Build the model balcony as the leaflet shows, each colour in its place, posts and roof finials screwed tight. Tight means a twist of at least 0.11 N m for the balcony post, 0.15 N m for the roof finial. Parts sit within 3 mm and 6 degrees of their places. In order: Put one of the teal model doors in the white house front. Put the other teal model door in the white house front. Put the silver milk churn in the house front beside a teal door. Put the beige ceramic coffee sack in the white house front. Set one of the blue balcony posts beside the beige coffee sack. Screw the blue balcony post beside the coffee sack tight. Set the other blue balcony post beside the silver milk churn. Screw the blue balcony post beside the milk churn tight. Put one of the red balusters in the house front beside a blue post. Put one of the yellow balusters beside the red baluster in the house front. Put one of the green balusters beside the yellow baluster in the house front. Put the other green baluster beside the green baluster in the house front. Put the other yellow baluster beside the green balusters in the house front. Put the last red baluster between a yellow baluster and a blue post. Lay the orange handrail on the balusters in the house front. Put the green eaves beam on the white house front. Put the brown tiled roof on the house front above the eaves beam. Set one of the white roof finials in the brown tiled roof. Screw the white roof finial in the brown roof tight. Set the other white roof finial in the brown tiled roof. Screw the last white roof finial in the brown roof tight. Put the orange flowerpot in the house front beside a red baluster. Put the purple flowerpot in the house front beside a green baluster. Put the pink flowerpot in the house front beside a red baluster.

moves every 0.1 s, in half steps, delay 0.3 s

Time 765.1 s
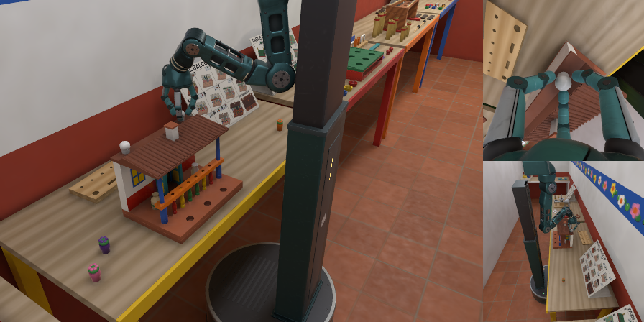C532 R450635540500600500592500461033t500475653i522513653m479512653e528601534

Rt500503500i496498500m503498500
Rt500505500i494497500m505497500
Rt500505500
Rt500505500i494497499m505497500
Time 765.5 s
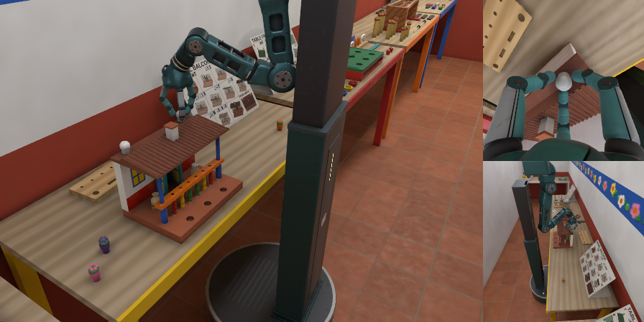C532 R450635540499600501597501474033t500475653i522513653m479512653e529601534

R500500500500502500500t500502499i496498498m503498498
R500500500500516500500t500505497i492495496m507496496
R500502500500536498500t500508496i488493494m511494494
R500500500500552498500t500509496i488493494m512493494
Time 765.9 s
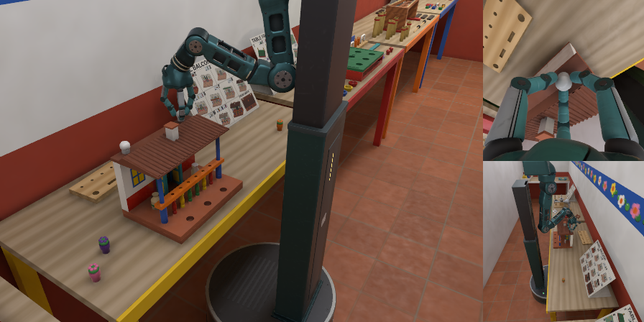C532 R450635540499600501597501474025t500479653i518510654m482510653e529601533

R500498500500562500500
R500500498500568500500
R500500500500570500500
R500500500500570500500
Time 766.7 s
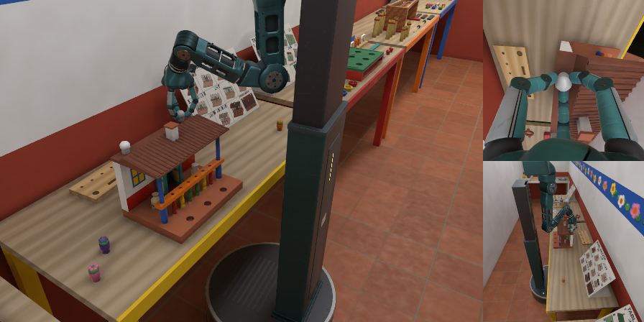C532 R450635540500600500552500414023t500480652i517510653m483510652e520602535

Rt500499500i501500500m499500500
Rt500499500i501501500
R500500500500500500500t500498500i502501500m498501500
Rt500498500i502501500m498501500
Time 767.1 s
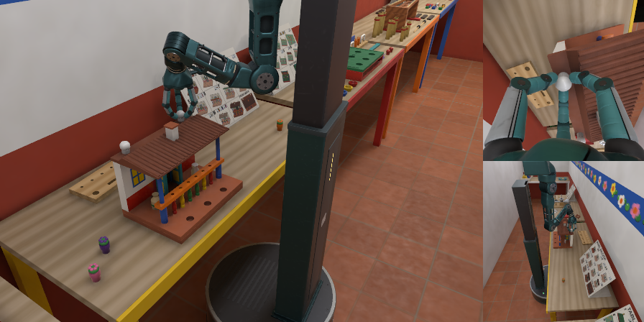C532 R450635540500600500522500402023t500480652i517510653m483510652e514603534

Rt500497500i502501500m497502500
Rt500498500i503502500m498501500
hold
Ri501501500
R500500500500496500500
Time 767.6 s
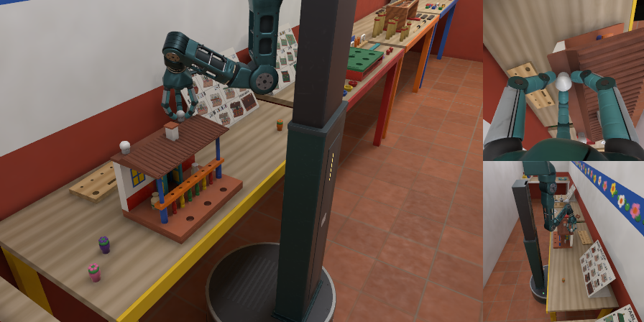C532 R450635540500600500521500402030t500477652i520511653m480512653e514603534

R500500500500478500500i500500499
R500500498500454500500
R500500498500432500500
R502500500500416500500
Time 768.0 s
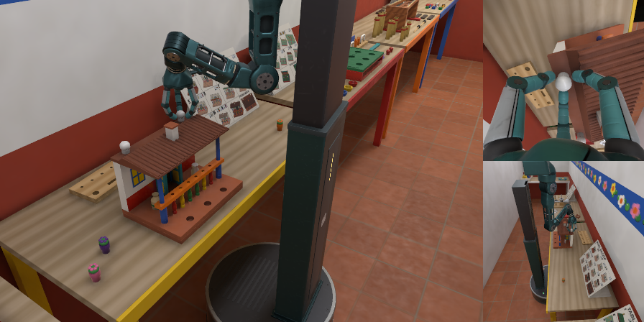C532 R450635540500600500524500403033t500475652i522513653m479512653e514603534

R502500502500410502500
R500500502500412502500
R500500500498426502500
R500500500498444502500
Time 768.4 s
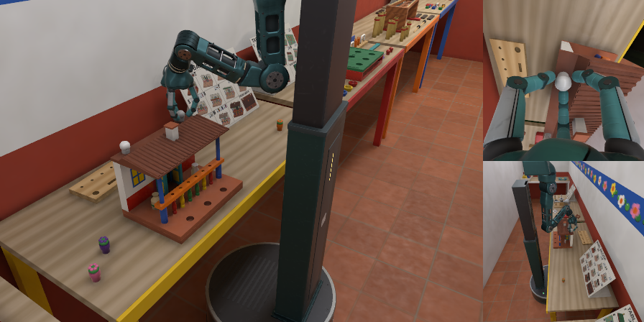C532 R450635540501600500571500429033t500475652i522513652m479512653e522602536

R500500500500468502500
R500500502
R500500502500498500500
R500500500t500503500i498499500m503498500
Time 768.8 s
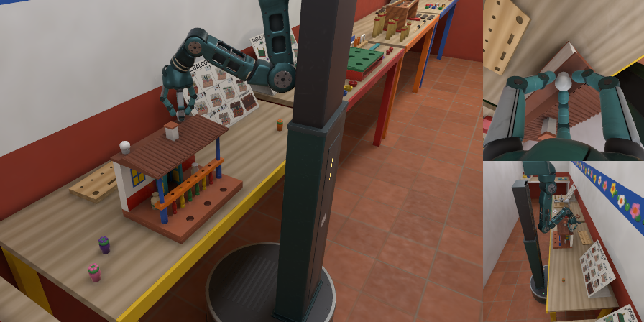C532 R450635540500600500596500472033t500475652i522513652m479512653e529601534

Rt500505500i496498500m505497500
Rt500505500
Rt500505500i496498500m505497499
R500500500500504500500t500500499i496498500m501500499
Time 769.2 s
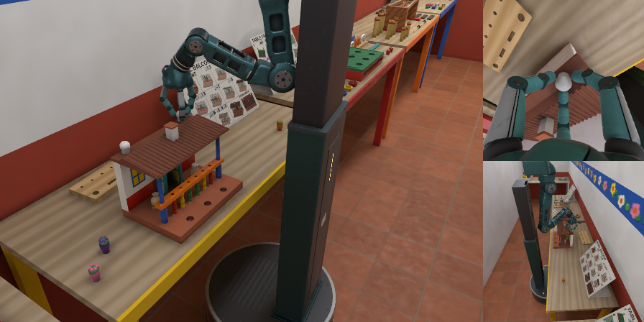C532 R450635540499600500597501475030t500477652i521512652m480512653e530601533

R502500500500518498500t500503499i497498499m504497498
R502502500500534498500t500506497i494496497m509495496
R500500500500552500500t500508497i493496496
R500500500500564500500
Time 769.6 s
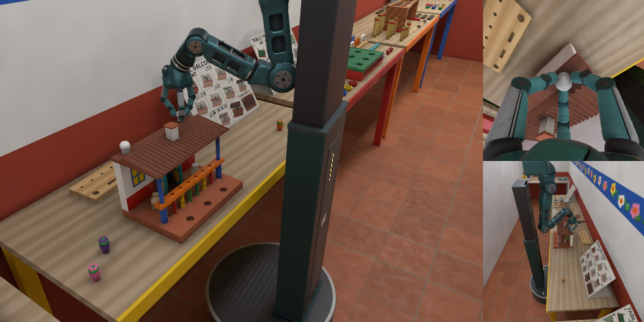C532 R450635540499600500596501472025t500479653i518511653m482510653e529601534

R500500500500568500500
R500500500500568500500t500508497i493496496m509494496
R500500500500570500500t500509497i492495496m510494495
R500498500500568498500t500508497i493496497m509494496
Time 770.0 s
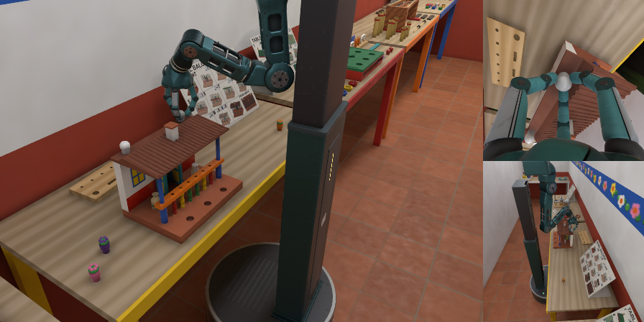C532 R450635540500600500577500436023t500480652i518510652m483510653e526601535

R500498500500556498500i492495496m510494495
R500500500500544500500i493495497m509494496
R502498500500524500500t500507497i494496497m508495496
Ri494496497
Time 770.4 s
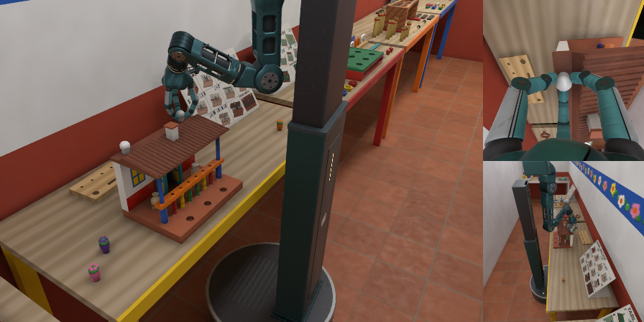C532 R450635540500600500536500407023t500480653i518510652m483510653e518603535

Ri494496497m508495496
Ri492495497m509494496
Rt500506498i494496497m507495497
Rt500502499i498499499m502498499
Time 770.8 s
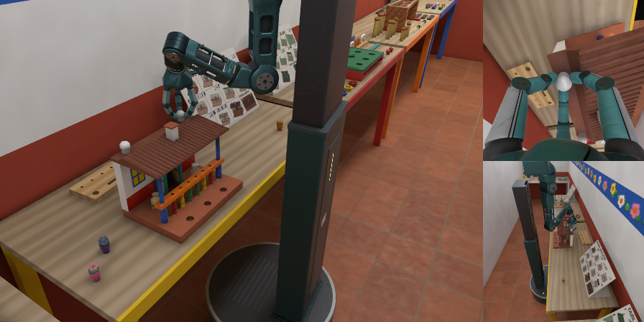C532 R450635540500600500521500402023t500480653i518510652m483510653e514603534

Rt500499500i501500500m499500500
R500500500t500499500i501501500m499501500
Rt500498500i502501500m499501500
Rt500498500i502501500m498501500
Rt500497500i503501500m498501500
Ri501501500m497502500
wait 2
R500500500500498500500m500500499
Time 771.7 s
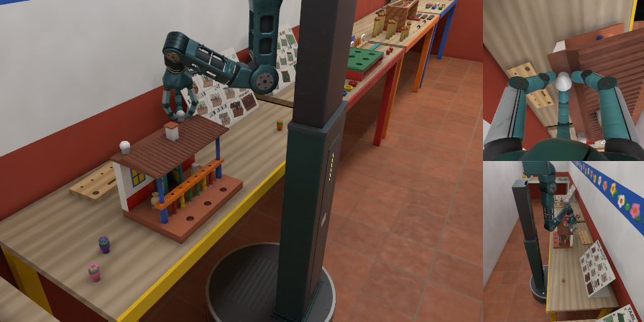C532 R450635540500600500521500402031t500476653i521512652m480512653e514603534

R500500500500478500500
R500500500500454500500
R502500500500432500500
R502500500500418500500
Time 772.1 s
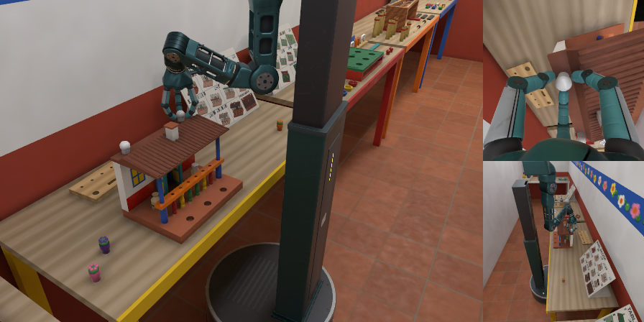C532 R450635540500600500524500403033t500475653i521512652m478512653e514603534

R500500500500412502500
R500498500500412502500
R500498500500424502500
R500500500500442502500
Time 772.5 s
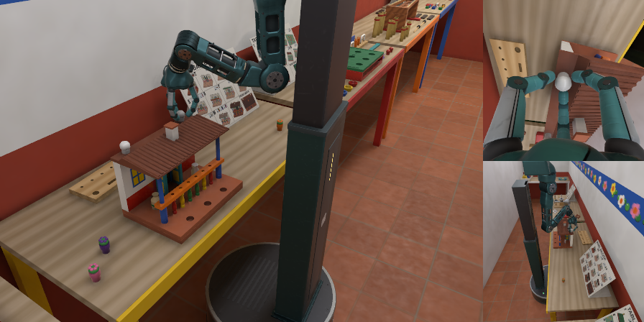C532 R450635540501600500571500429032t500475653i521512652m479512652e522602536

R500500502500468500500
hold
hold
Rt500504499i498499500m502499500
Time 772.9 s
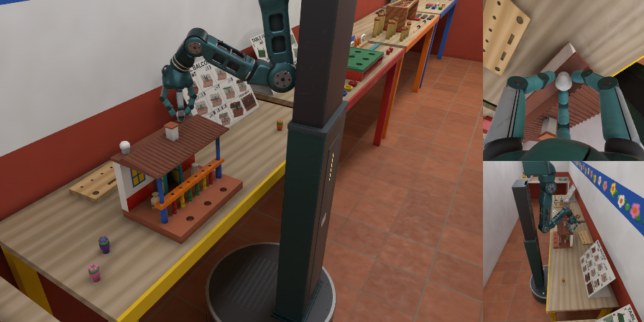C532 R450635540500600501596500472032t500475653i521512652m479512652e529601534

Rt500506499i496498500m504498500
Rt500506500i496498500
Rt500505500i496498500m504498500
Rt500501500i499499500m501500500
Rt500504498i495497498m505497498
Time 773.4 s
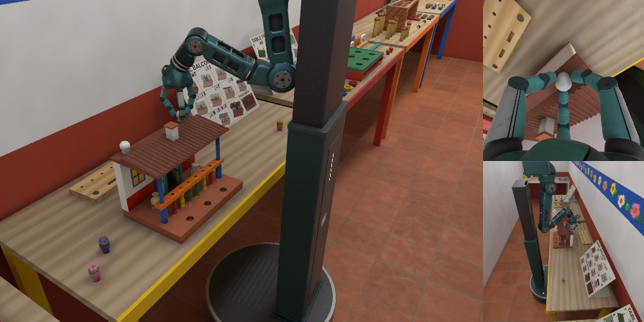C532 R450635540500600501597500474030t500477653i520512652m479512652e529601533

Rt500507496i491495495m509495495
Rt500509496i489493494m511494495
R500500498500502500500m510494495
R500500498500516500500
R500500500500534500500
R500500500500552500500
R500500500500564500500
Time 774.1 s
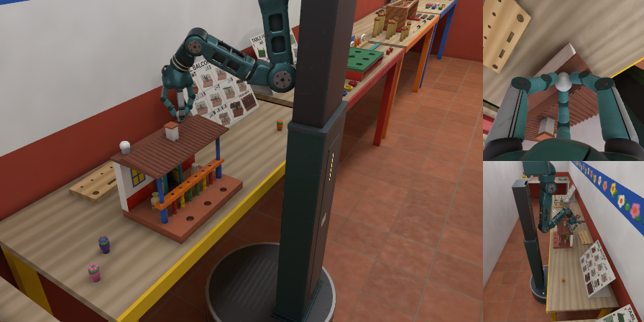C532 R450635540500600501596500473023t500481652i517510652m483510652e529601534

R500500500500568500500
R500500500500568500500
R500500498500568500500
R500500498500568500500
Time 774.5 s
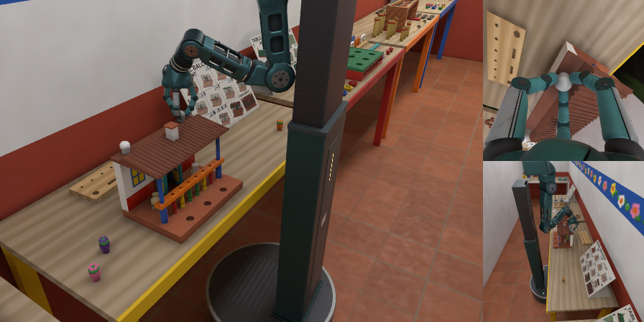C532 R450635540500600500584500446023t500481652i517510652m483510652e526602535

R500500500500558498500
R500500500500544498500t500506498i493496497m507496497
R500500500500524500500t500502499i497498499m503498499
R500500500500508500500t500499500i501500500m499500500
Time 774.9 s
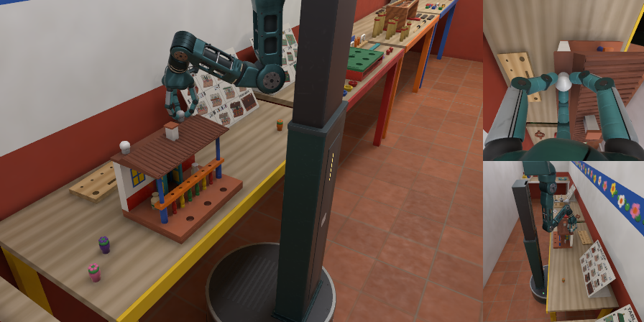C532 R450635540499600500541501409023t500481652i517510652m483510652e518602535

Rt500499500i501501500m499501500
Rt500498500i502501500m498501500
Rt500498500i502501500m498501500
Rt500498500
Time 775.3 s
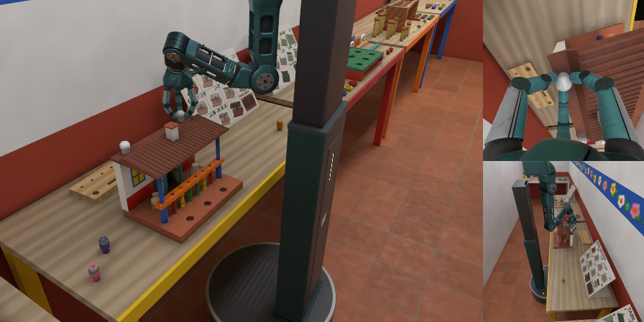C532 R450635540500600500521500402025t500479653i518510652m482511652e514603534

Rt500498500
R500500500500496500500i501501500
R500500500500476500500t500499500
R500498500500454500500t500499500
R502498500500432500500m499500500
